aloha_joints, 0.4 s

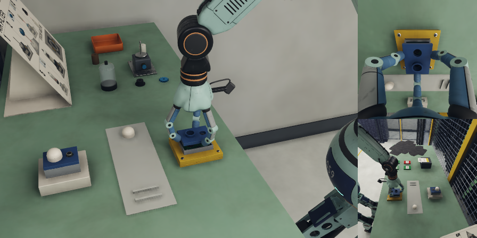R joints 4 17 109 1 44 -75, 436 -32 55, 1 0 -100, 34 94 0, 60, tips 0 -38 146, 33 19 146, -32 18 146. Torso joints 246. Base. Camera 552 716 620, -9 -82 -57, -99 12 -1
[0.074, 0.298, 1.910, 0.022, 0.766, -1.312, 0.42, 0.000, -0.038, 0.146, 0.033, 0.019, 0.146, -0.032, 0.018, 0.146, 0.246, 0.000, 0.000, 0.000]

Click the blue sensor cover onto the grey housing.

[0.074, 0.305, 1.913, 0.022, 0.757, -1.314, 0.32, 0.000, -0.022, 0.141, 0.013, 0.006, 0.139, -0.014, 0.008, 0.140, 0.246, 0.000, 0.000, 0.000]
